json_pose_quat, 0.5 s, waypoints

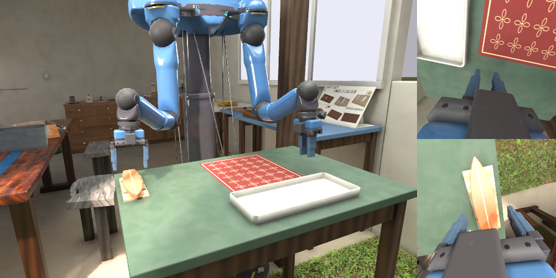R 323 -423 83, 9 -7 -99, -1 -100 7, 91. L 498 192 86, 7 -1 -100, -100 0 -7, 29. Base. Camera 1209 -494 377, -90 37 -24, 39 92 -3
{"right": {"position": [0.323, -0.423, 0.083], "rotation": [0.035, 0.998, -0.003, 0.044], "gripper": 0.091}, "left": {"position": [0.498, 0.192, 0.086], "rotation": [0.024, -0.705, 0.708, -0.028], "gripper": 0.029}, "base": [0.000, 0.000, 0.000]}

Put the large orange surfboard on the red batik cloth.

{"right": {"position": [0.318, -0.423, 0.032], "rotation": [0.000, 1.000, -0.003, 0.001]}, "left": {"position": [0.499, 0.192, 0.086]}}
